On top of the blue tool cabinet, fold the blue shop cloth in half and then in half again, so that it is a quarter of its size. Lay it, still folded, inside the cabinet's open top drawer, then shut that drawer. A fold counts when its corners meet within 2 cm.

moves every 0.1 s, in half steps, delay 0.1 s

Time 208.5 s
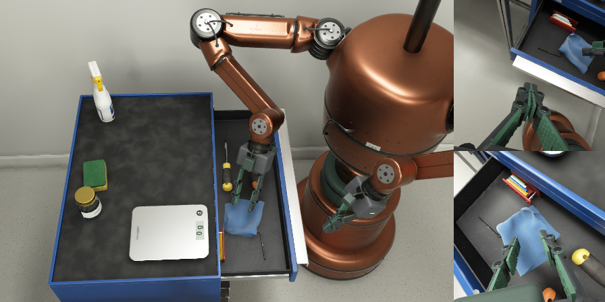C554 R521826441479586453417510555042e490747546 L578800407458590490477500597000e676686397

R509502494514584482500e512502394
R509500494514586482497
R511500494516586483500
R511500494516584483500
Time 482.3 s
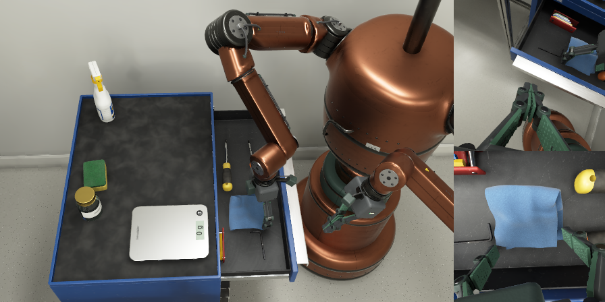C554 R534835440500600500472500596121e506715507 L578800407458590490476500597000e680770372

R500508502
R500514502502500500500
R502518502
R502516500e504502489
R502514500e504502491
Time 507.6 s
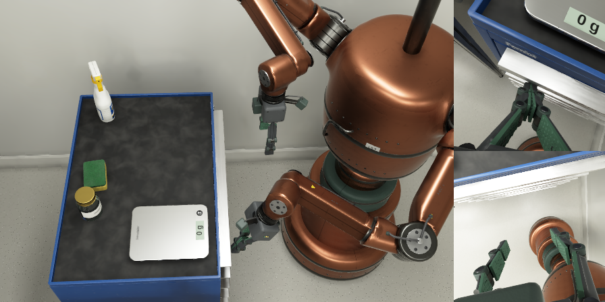C554 R536783471500600500487500599083e510693554 L515828404458590490476500597000e627787390

L482498500
L498500500500500500500
L500500500500500502500
L498500500
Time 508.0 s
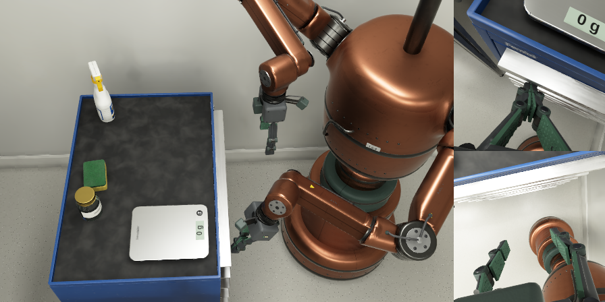C554 R536783471500600500487500599083e510693554 L515828404459591490477500597000e627787390

hold
hold
hold
L518498502499498504500
L538496502499498504510
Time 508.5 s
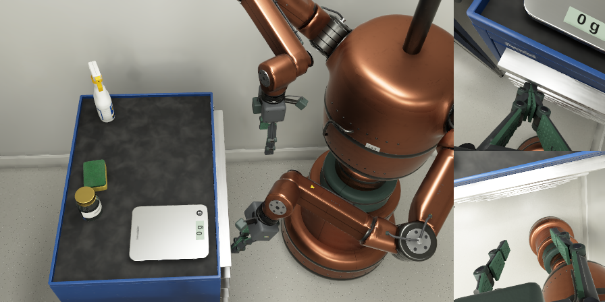C554 R536783471500600500488500599083e510693554 L515828404459591490477500597000e627787390

L561490502499498504507
L567480502500498502519
L565468501
L557456502500500500529
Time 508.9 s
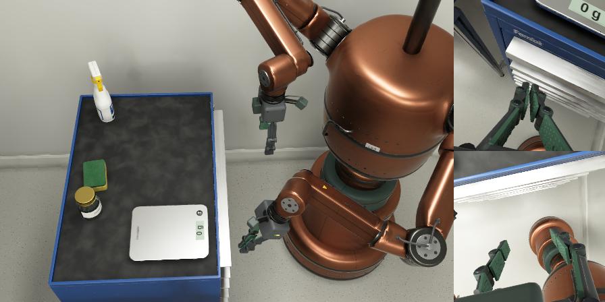C554 R536783471500600500487500599083e510693554 L523827404457589489476500597004e635789387

L553446501
L551444502500500498537
L545448501
L536458501
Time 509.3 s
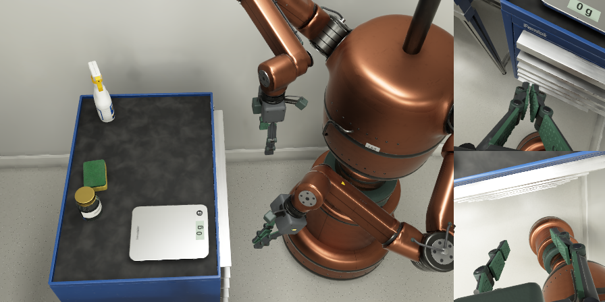C554 R536783471500600500487500599083e510693554 L532819404456589489476500597006e641787383

L522472501
hold
hold
hold
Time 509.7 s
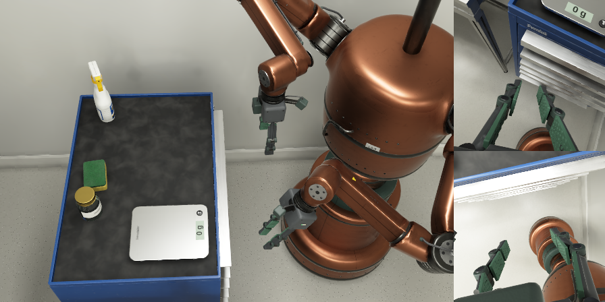C554 R536783471500600500487500599083e510693554 L537813405457589489476500597039e644784381

hold
hold
hold
hold
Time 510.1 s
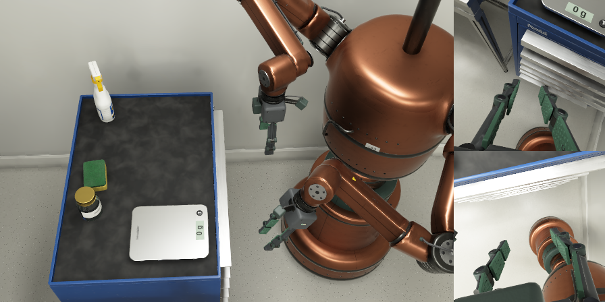C554 R536783471500600500487500599083e510693554 L537813405457590489476500597041e643784381

hold
hold
hold
hold
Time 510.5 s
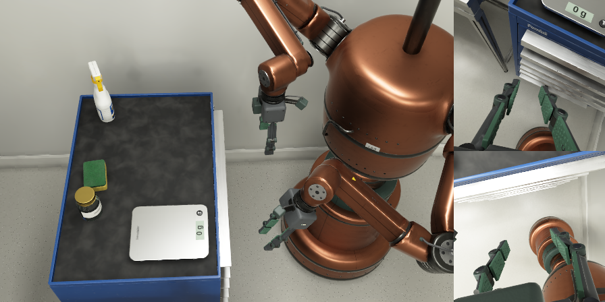C554 R536783471500600500487500599083e510693554 L537813405457590489476500597041e643784381

hold
hold
L502500500
done
